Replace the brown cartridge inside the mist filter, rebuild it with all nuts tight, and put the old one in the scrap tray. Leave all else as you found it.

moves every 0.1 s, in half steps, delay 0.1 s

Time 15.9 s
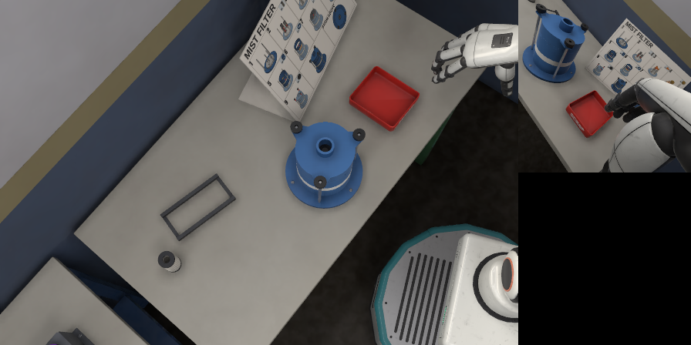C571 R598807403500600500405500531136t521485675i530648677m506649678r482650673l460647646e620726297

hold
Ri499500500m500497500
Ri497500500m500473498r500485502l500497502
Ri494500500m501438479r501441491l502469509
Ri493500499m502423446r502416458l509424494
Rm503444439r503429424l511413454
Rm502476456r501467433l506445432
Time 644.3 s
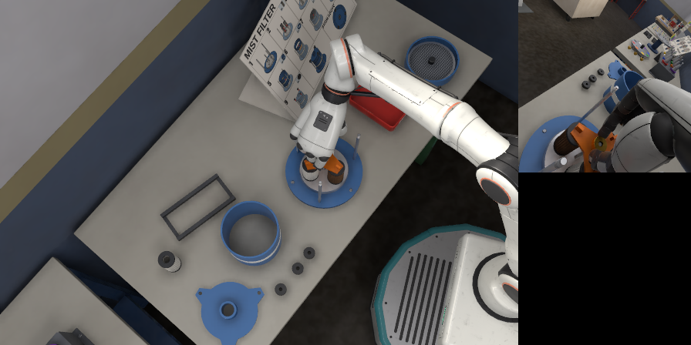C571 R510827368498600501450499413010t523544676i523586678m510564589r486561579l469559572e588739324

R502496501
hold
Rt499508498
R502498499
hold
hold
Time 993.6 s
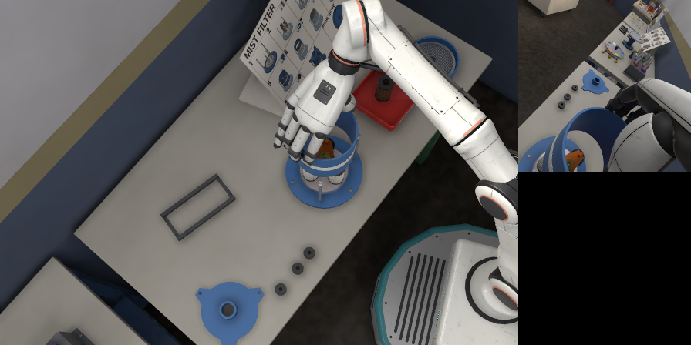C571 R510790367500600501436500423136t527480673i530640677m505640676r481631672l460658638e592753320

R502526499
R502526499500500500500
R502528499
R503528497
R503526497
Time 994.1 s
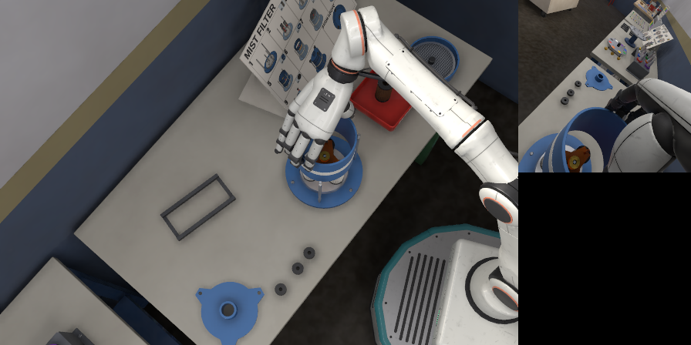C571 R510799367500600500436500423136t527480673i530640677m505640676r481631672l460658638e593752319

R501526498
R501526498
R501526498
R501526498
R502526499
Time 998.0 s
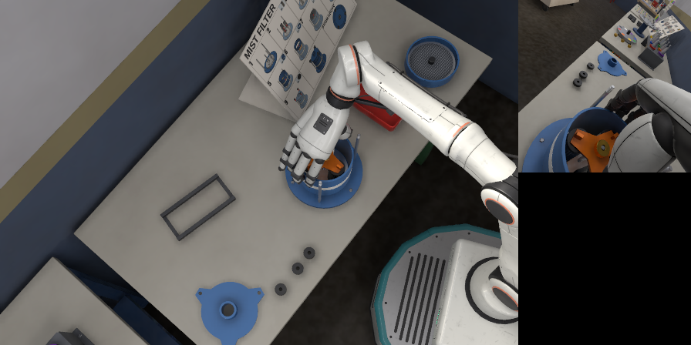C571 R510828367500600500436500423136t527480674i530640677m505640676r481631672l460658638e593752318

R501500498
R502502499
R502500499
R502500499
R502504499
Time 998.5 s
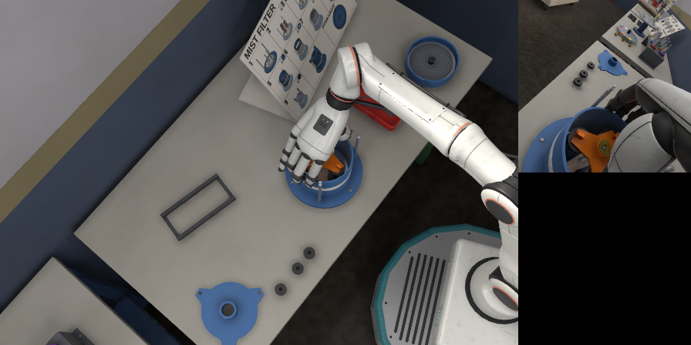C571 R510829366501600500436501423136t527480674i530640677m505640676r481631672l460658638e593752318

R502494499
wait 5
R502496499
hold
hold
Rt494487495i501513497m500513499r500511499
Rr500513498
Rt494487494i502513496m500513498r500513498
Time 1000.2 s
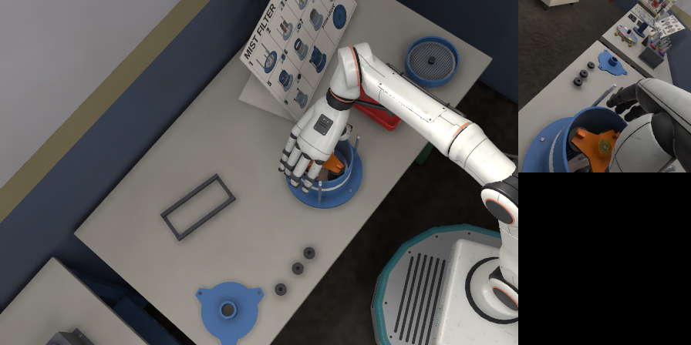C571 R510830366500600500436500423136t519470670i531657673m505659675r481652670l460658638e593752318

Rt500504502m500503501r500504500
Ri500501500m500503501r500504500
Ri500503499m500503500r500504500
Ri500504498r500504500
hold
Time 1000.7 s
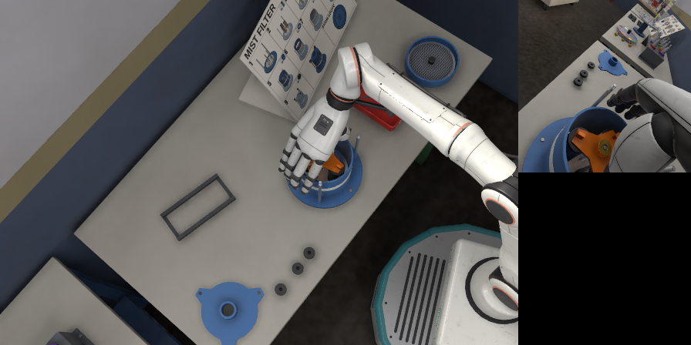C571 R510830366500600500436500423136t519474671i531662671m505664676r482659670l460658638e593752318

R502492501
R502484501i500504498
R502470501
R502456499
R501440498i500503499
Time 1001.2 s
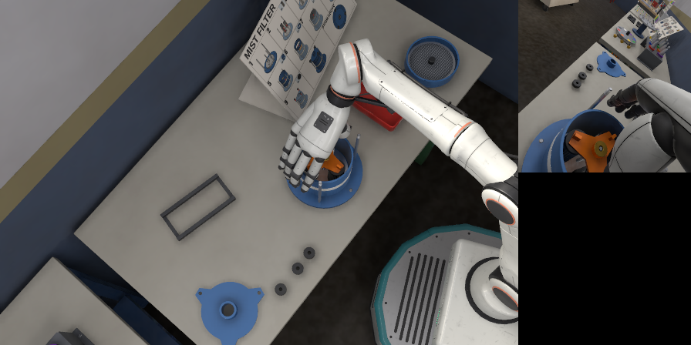C571 R510823367500600500436500423136t519474671i531661672m505664676r481660670l460658638e594752318

R499430498
R500420500
R507414504
R517416513500502500500
R528428525498506499500
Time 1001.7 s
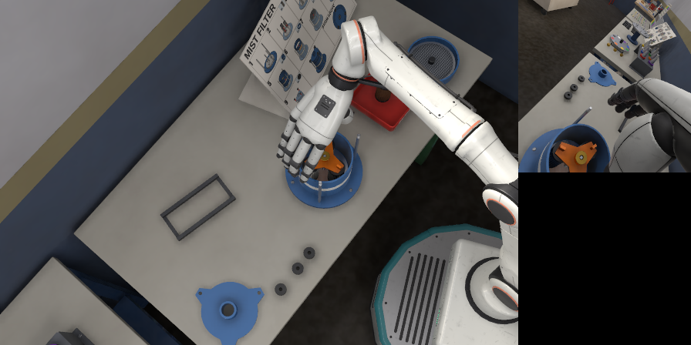C571 R511802368500600500435500424136t519474671i531664670m505664676r482660670l460658638e594752319

R544450542499516498500
R558472557501524498500
R565490561500528500500
R566500559500530500500
R566506559501530498500
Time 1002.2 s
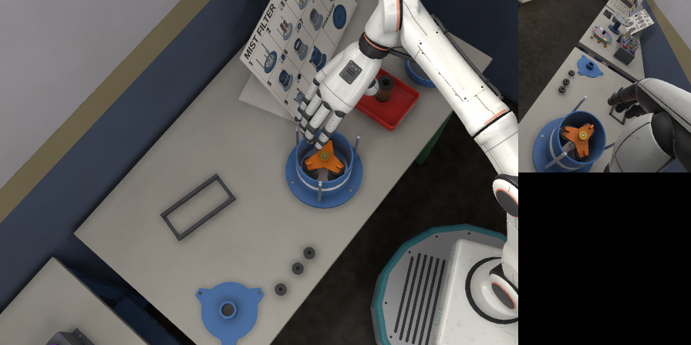C571 R526795383500600499420499440136t519474671i531664670m505664676r482660670l460658638e600751321

R566506559502528499500
R566508559502528499500
R566506559501530498500
R565506561501530498500
R565508563502528499500
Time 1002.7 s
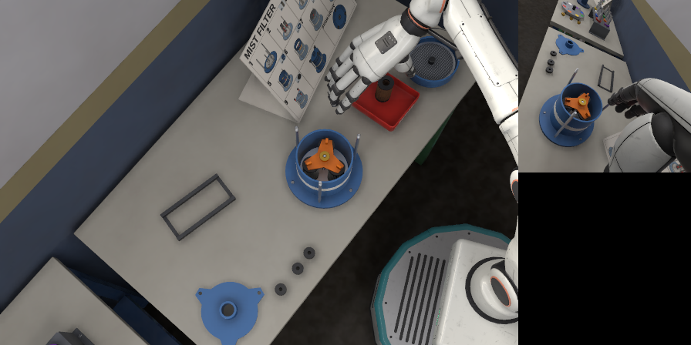C571 R543797400500600499406500465136t519474671i531664670m505664676r482660670l460658638e607751322

R563508562502528499500
R562506558502528499500
R562506558502528499500
R561506560502528499500
R563508561502530499500
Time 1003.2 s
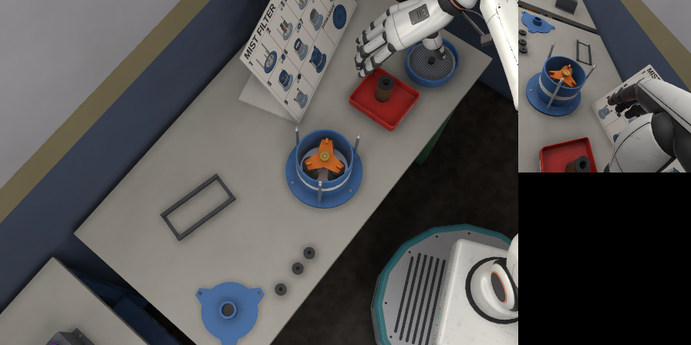C571 R560799417500600499400500492136t519474671i531664670m505664676r482660670l460658638e611752327

R565506561504530499500
R564504559504528499500
R564508559502528499500
R562516558502528499500
R559522555502528499500
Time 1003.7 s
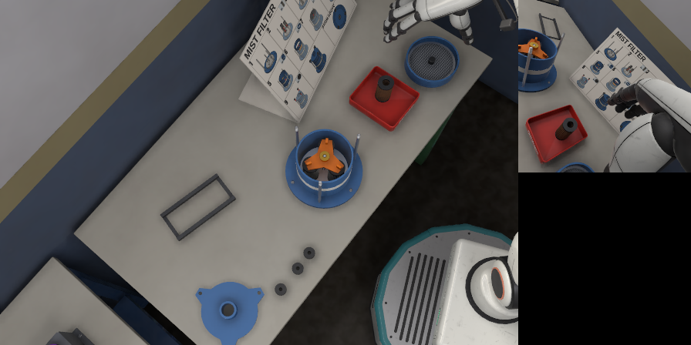C571 R578802434500600499402500520136t519474671i531664670m505664676r482660670l460658638e616755332

R549540546502530499500
R536558534502530499500
R518574518504526499500
R507582506504522499500
R500582500502514499500
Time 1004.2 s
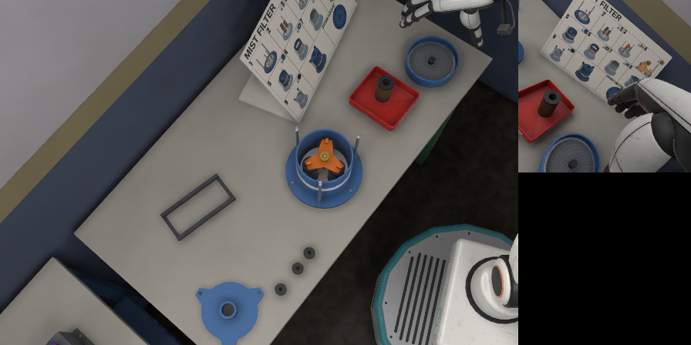C571 R586819443500600499411500545136t519474671i531664670m505664676r482660670l460658638e619754331

R499578498
R499564498
R499550496
R499532496
R497518495502500501500
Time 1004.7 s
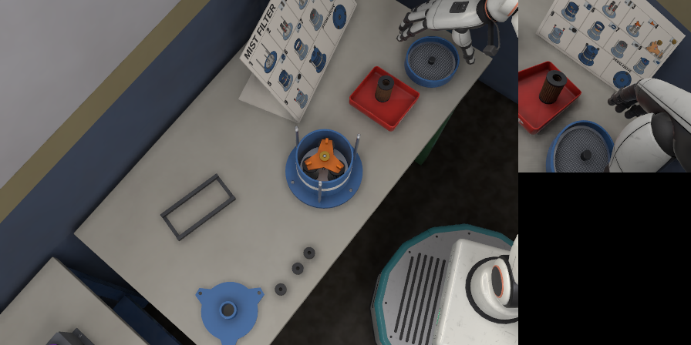C571 R586835443500600499412501547136t519474671i531664670m505664676r482660670l460658638e619754331

hold
R499502498
hold
hold
hold
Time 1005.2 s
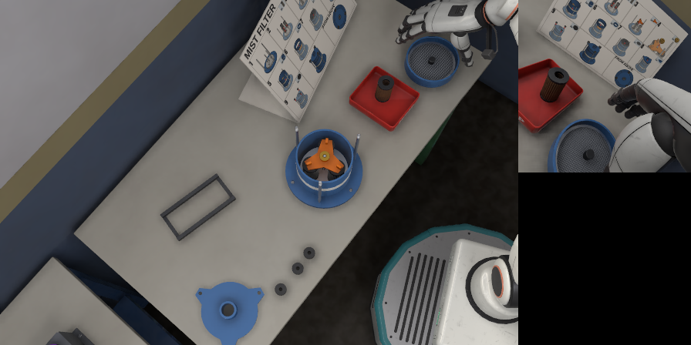C571 R586836443500600500412500547136t519474671i531664670m505664676r482660670l460658638e618754331

hold
R499496498
R497496495
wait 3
R501504498t502503500i499492502m500492498r501497499l500496503
R501510498t502499497i499497499m500497495r501502496l501500500
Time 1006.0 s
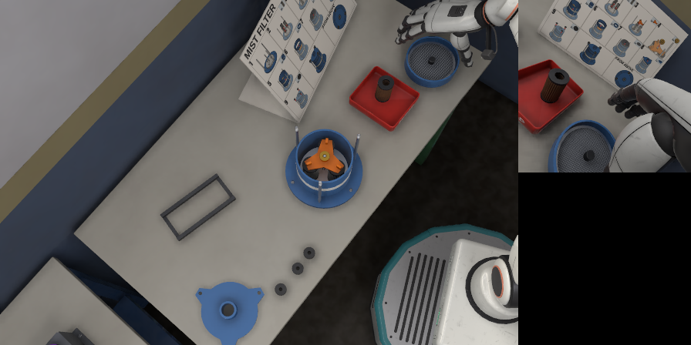C571 R586836442500600500412500547136t519474671i531663671m505664676r482660670l460658638e618754331

R502522499i499498499m500498496r501502496l500501499
R502532499r500503497
R502538499
R501538498
R501538498
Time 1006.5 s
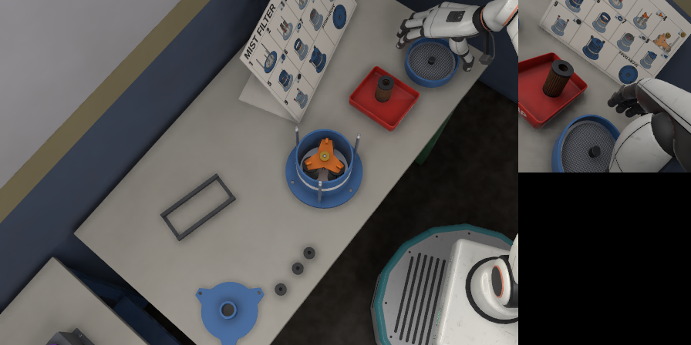C571 R586844443500600500412500547136t521473668i530659670m506660672r482661666l461655640e619755333

R502536499
R502524499
R501514498
R501506498
hold
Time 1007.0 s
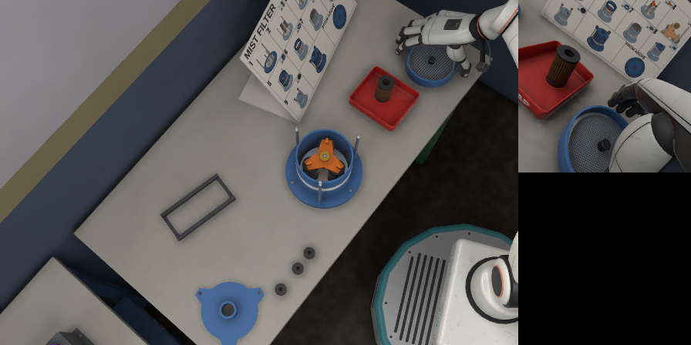C571 R587852443500600500412500547136t521473668i530659670m506660672r482661666l461655640e619756335

hold
hold
Rt499508504i501489504m500490503r499488504
Rt500518507i501488504m500488502r498488504
Rt500508504i501488504m500488502r499488503
Rt502508504i500488503m500489502r500488503
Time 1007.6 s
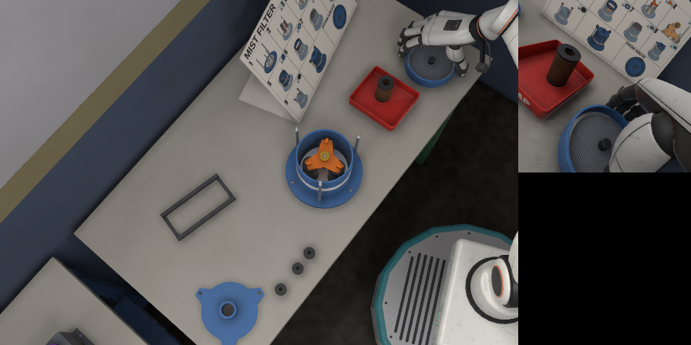C571 R587852443500600500412500547136t521486674i531648674m506649674r481649670l461655640e619756335

Ri499488503m500491502r500488502
Rt501505502i499488502m500490502r500488502
Rt502510503i499488502m500489501r501488501
Rt502514503i499488502m500488500r501488501
Ri499488502m500488501r501488501
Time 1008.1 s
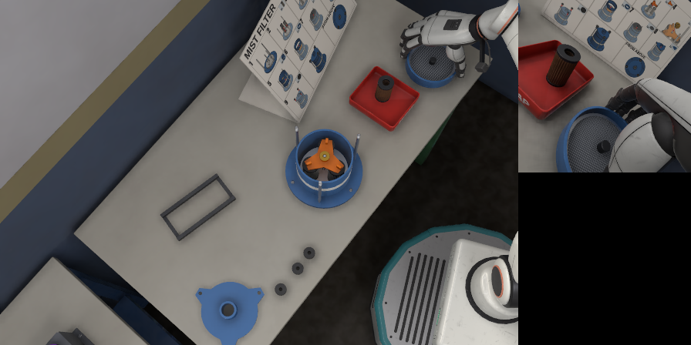C571 R587852443500600500412500547136t524480674i530640676m505641676r482633672l461655640e619756335

Rm500488500r501488500
Rt498516504r501488500
hold
hold
R501494498
R501488498
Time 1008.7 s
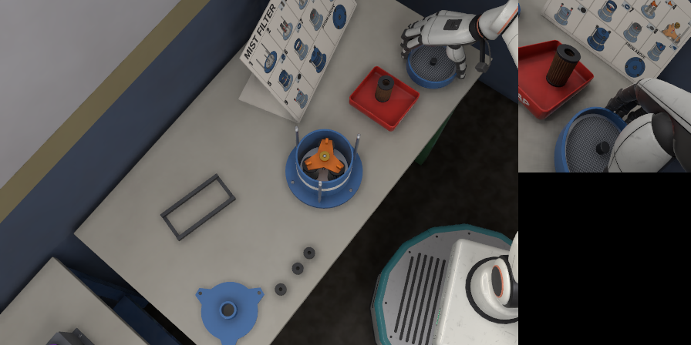C571 R587852443500600500412500547136t526479673i530638677m505639676r481630672l460655640e619756335

R499484498
R499480498
R499480498
R500480500
R500484500
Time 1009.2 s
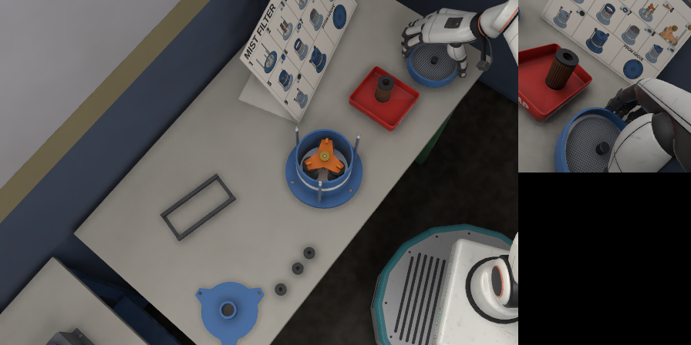C571 R587848443500600500412500547136t526478673i530638677m505638676r481630672l460655640e619755334

hold
hold
hold
R501492498
R501486498
R500474500
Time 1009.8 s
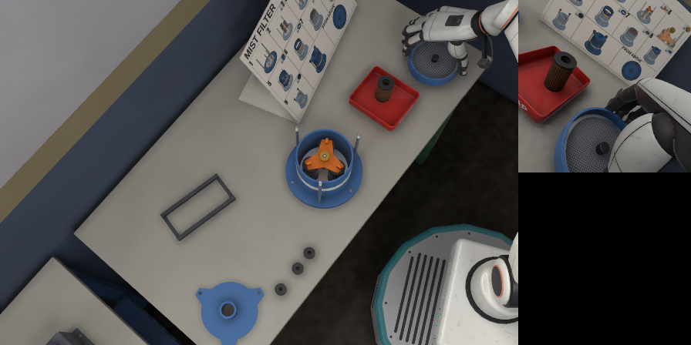C571 R587846443500600500412500547136t526478673i530638677m505638676r481630672l460655640e619755333

R498464499
R499454498
R499446498
R501436498
R501432496
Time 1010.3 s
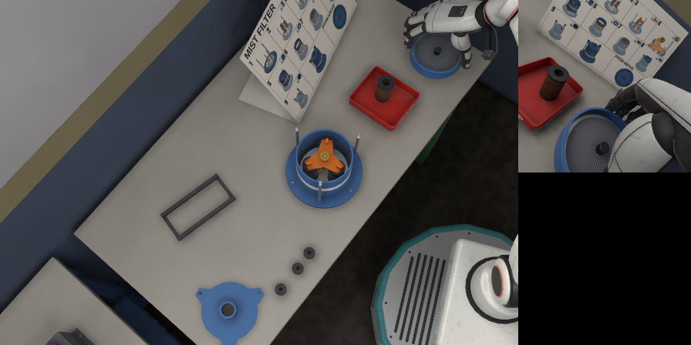C571 R587834443500600500412500547136t526478673i530638677m505638676r481630672l460655640e619754331

R496428493500496500500
R491428489500490500500
R480432482501482498500
R472440475500478500500
R465446469500476500500
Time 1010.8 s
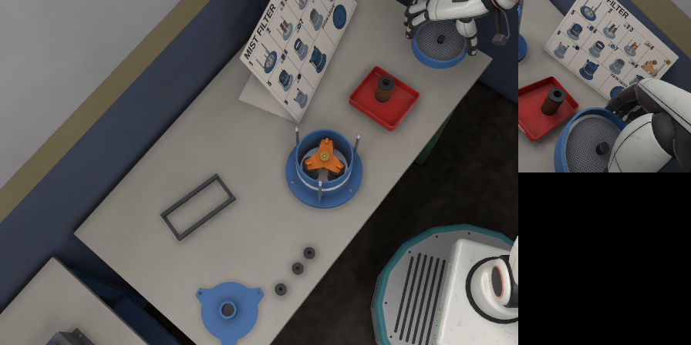C571 R583816439500600501407500536136t526478673i530638677m505638676r481630672l460655640e618753329

R465450464498474499500
R462450459498474499500
R460454459498474499500
R459454461498474501500
R459456463498474501500
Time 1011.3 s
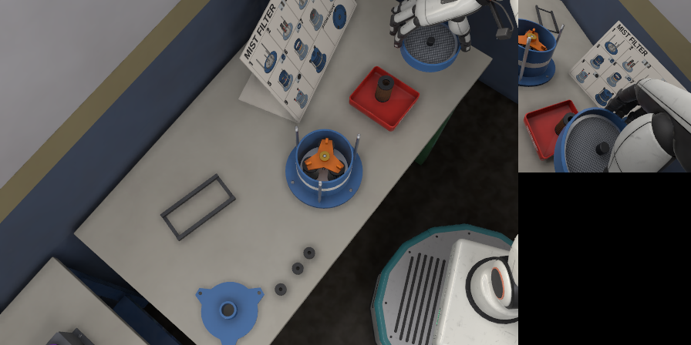C571 R573804429500600501401500512136t526478673i530638677m505638676r481630672l460655640e615753329

R459458461498476499500
R456462458498476499500
R453470455498474501500
R450480452498474501500
R450488450498474499500
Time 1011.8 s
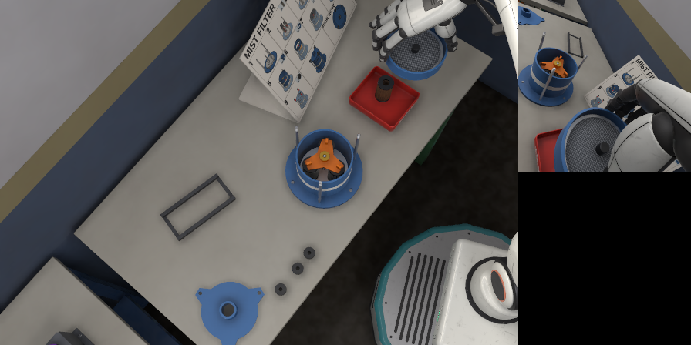C571 R561795418500600501401500488136t526478673i530638677m505638676r481630672l460656640e611753328

R451492448498476499500
R451494448498474499500
R450496450499474502500
R450496450499476502500
R453496448498476499500
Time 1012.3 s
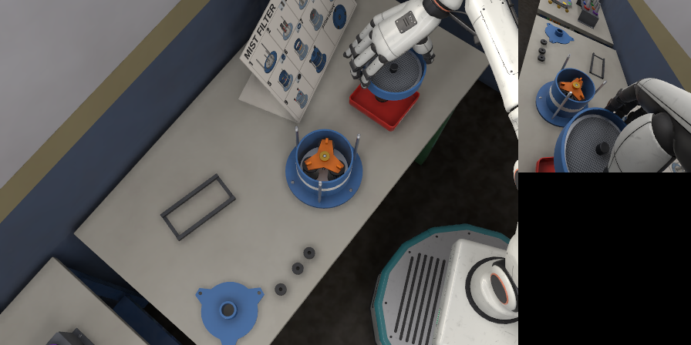C571 R547795405500600501406500465136t526478673i530638677m505638676r481630672l460656640e607752325

R451496448498474499500
R450498450498474501500
R452498450498476501500
R454496451499476502500
R452496450499476502500
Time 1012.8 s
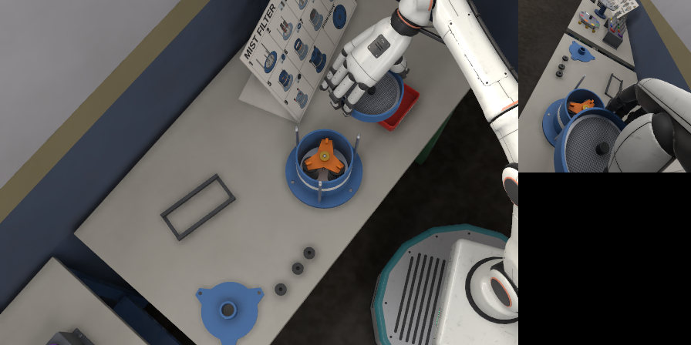C571 R534795391500600501418500443136t526478673i530638677m505638676r481630672l460656640e602752323

R452496450500476500500
R452496450498474499500
R452494450498476499500
R453496448499482502500
R455496449499488502500
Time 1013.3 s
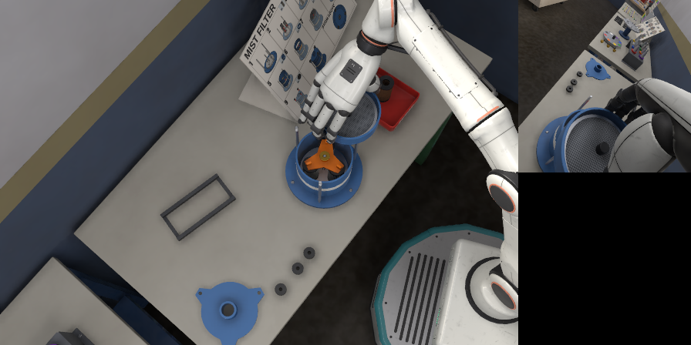C571 R521795378500600501433501426136t526478673i530638677m505638676r481630672l460656640e595753323

R455494449
R454496453
R464508460499500502500
R477524472
R491530487
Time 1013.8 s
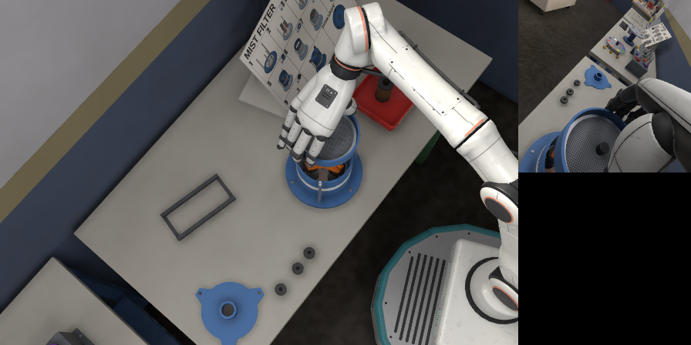C571 R510798367500600501435501424136t526478673i530638677m505638676r481630672l460656640e593752318

R501526496
R504518499
R502510501
hold
hold
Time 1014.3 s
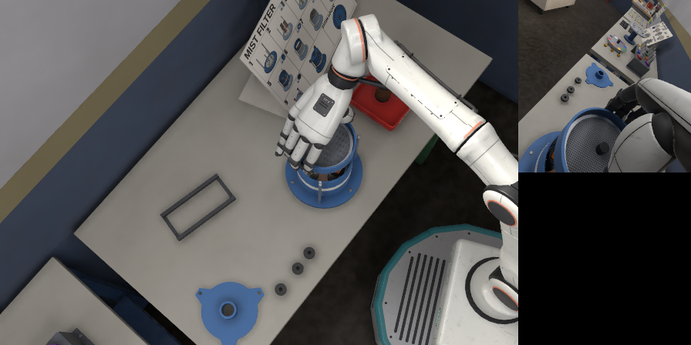C571 R509803366500600500434500424136t526478673i530637677m505638676r481630672l460656640e594752318

hold
hold
hold
R504496499
R506496500
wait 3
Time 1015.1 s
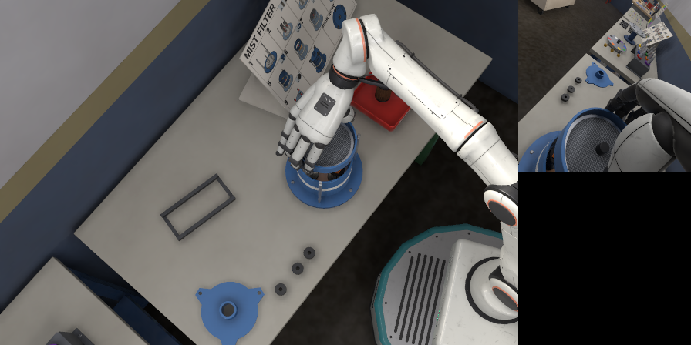C571 R510803367499600500434500424136t526478673i530637677m505638676r481630672l460656640e594752318

R501500498
R501504498
R501510498
R501514498501500498500
R501518496499500498500
R503522497
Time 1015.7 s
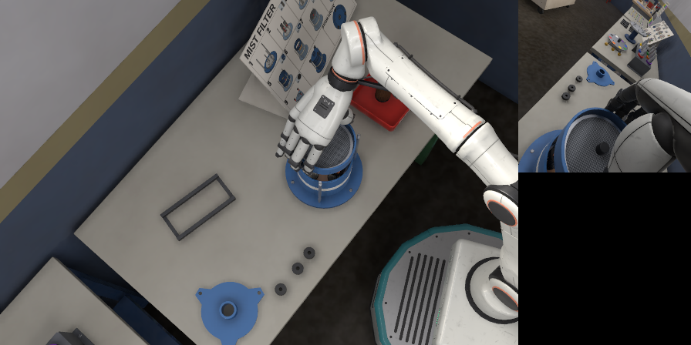C571 R509807366500600500434500424136t526478673i530637677m505638676r481630672l460656640e593752318

R503524497
R503522497500500500500
R501522496
R501522498
R502520499500500500500
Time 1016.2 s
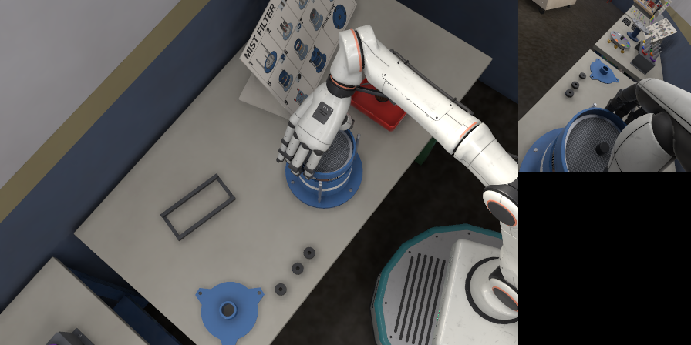C571 R509814366501600499434500424136t526478673i530637677m505638676r481630672l460656640e594752318

R502516499
R501508498
R501502498
R503500497
hold
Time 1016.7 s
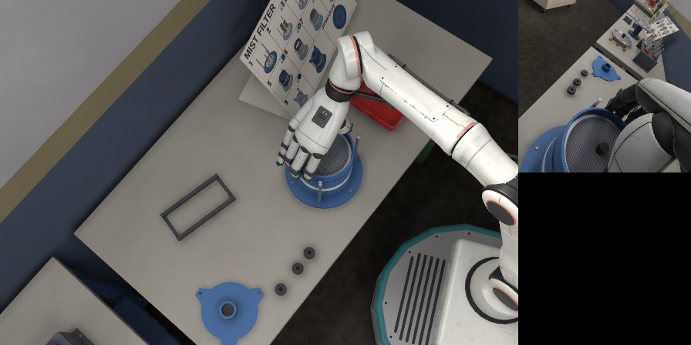C571 R509818366501600499434500424136t526478673i530637677m505638676r481630672l460656640e593752318

hold
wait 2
R502496501
R502498501
hold
R502500499
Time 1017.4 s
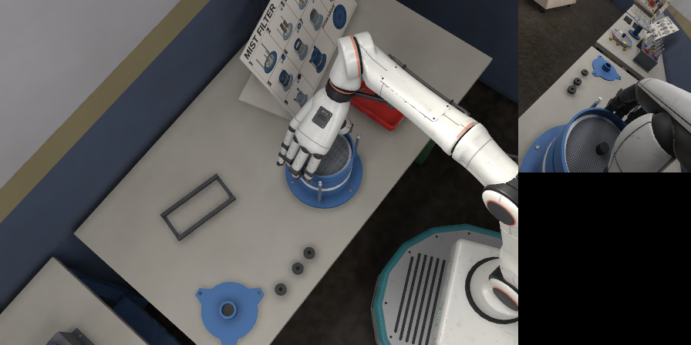C571 R509819366501600499434500424136t526478673i530637677m505638676r481630672l460656640e593752318

R502500499
R502500499
R502500501
R502500501
R502500499
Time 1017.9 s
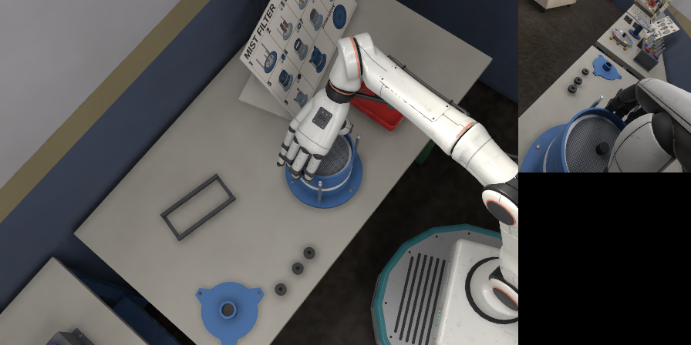C571 R509820366501600499434500424136t526478673i530637677m505638676r481630672l460656640e593752318

hold
R502498499
R502500499
R502502501
hold
R502496499
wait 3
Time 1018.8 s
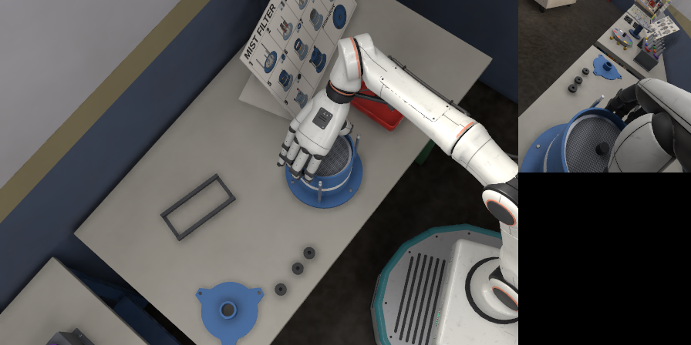C571 R509821366501600499434500424136t526478673i530637677m505638676r481630672l460656640e593752318

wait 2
Rt496499500i500498501m500505500r500507500
Rt495488495i501512497m500512499r500512499
Rt495488495
Rt497486493i501512497m500512498r500512498
R501502498t498492496i500503500m501508500r500509499
Rt498498499i500498502m501504501
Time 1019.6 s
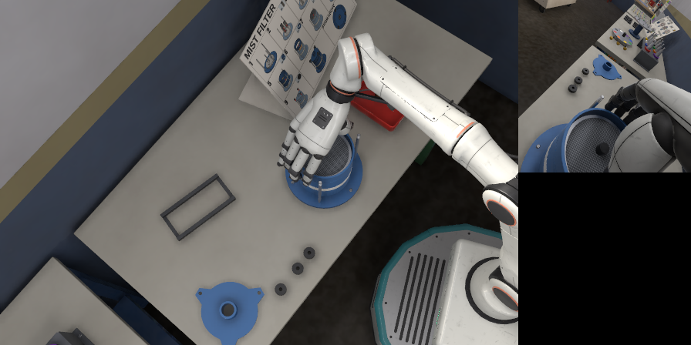C571 R509820366501600499434500424136t521466668i531650674m505652674r481645671l460656639e593752318

Rt499505502i499498501m501502501r500504500
Rt499504501i500500501m500502501r500503500
Rt499502501i500502500r500503500
Rt500503502i500502500m500502501r500503500
Ri500504499m500503501r500503500
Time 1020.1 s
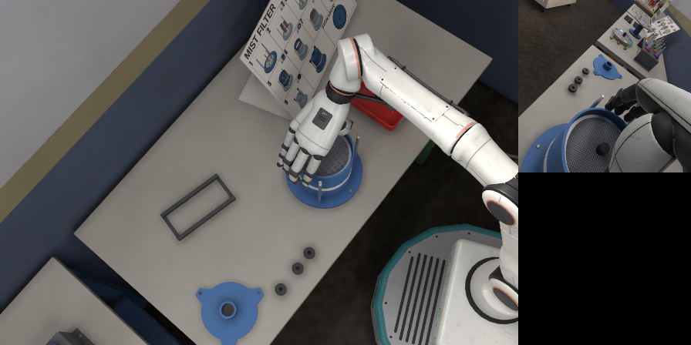C571 R509821366501600499434500424136t519471670i531650675m506657676r481652671l460656639e593752318

Rt500501500i500504499r500503500
R502496499t500498499i500504499m500503500r500503500
R502490499t500499500i500504499r500503500
R502482501t500501501i500505498r500503500
R502470501t500501501i500505498
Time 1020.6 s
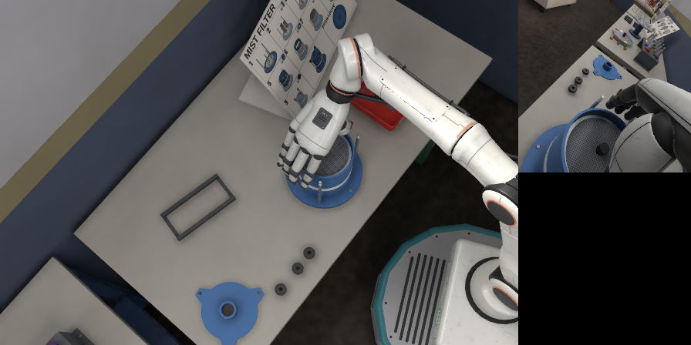C571 R509819366501600499434500424136t519472670i531657674m506661676r481657670l460656639e593752318

R502456499t499500500
R502438499t500499499
R499426496
R487426480
R472434460t500502501
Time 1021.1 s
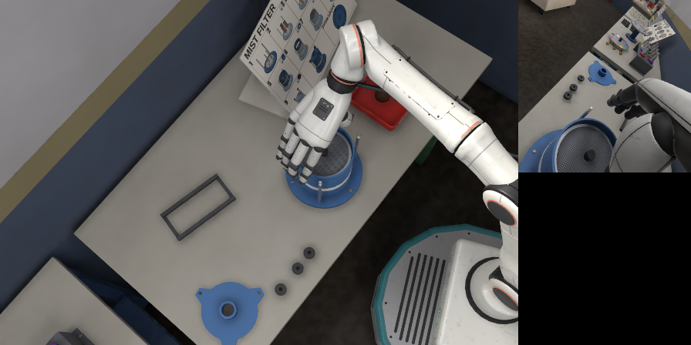C571 R509804366501600499434500425136t519472670i531661672m506661676r481658670l460656639e593752317

R460458444t500503502
R453482434
R449496426500502500500t500499500
R449502426499504502500
R449506426499506502500
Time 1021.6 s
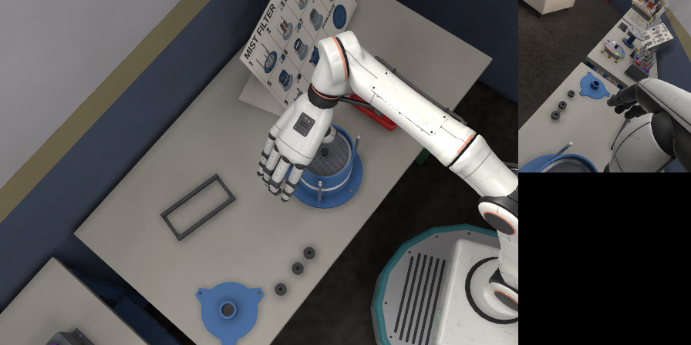C571 R497797349502600500434501425136t519474671i531661672m506661676r481658670l460657639e590751312

R448504428499508502500
R448504428499508504500
R449504426501508504500
R449506426501508504500
R449510426499508504500
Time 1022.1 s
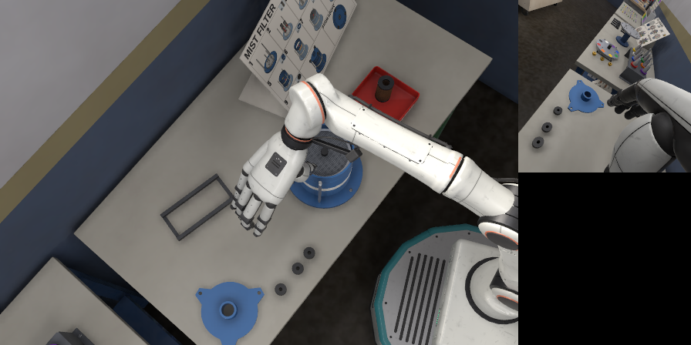C571 R482799329503600500428502430136t519472671i531661672m506661676r481658670l460657639e588750305

R448516428499508504500
R450520429501508504500
R452526431501508504500
R453534432499508504500
R455538432499508504500
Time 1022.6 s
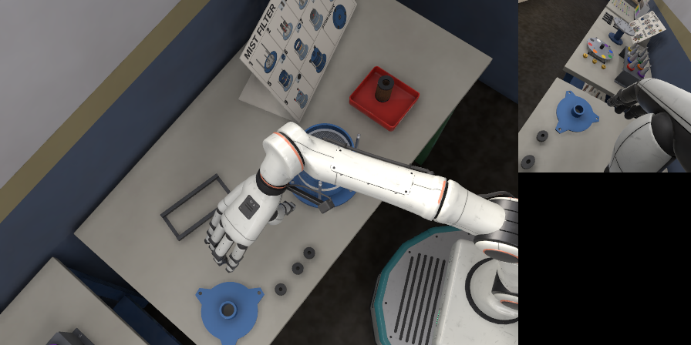C571 R468804309502600500423502436136t519472671i531661672m506661676r481658670l460657639e584751300

R456536431499508504500
R456536431501508504500
R457538433501508504500
R457538433499508504500
R459538434499508504500
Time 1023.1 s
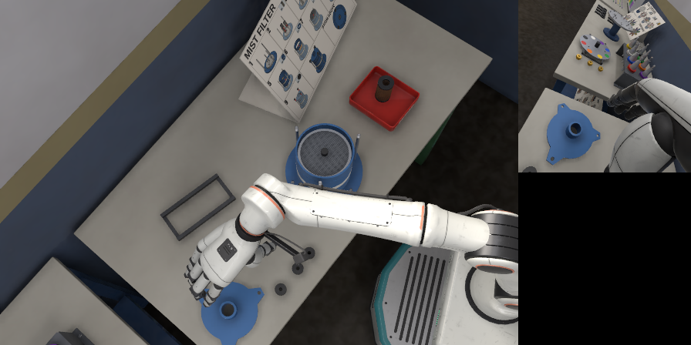C571 R455815290502600500418502442136t519472671i531661672m506661676r481658670l460657639e579753295

R461546441501506504500
R467558450501506504500
R478568468
R490570485499502504500
R497560497
